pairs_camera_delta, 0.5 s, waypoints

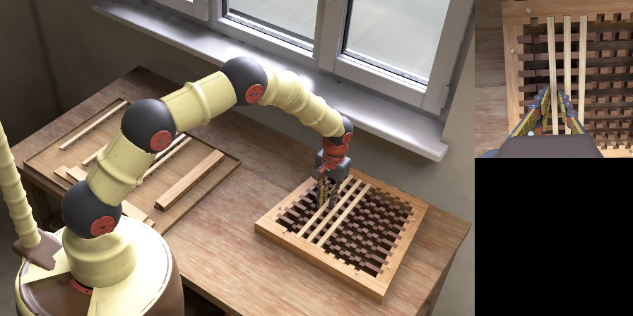R 270 127 1805, 0 73 68, 80 42 -44, 20. Base. Camera 1388, 0 -73 -68

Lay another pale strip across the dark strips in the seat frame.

position x=-7 y=-23 z=-17 rotation rx=-0.1 ry=-0.1 rz=+0.0 grip=+1 | base forward=+0 left=+0 turn_left=+0.0
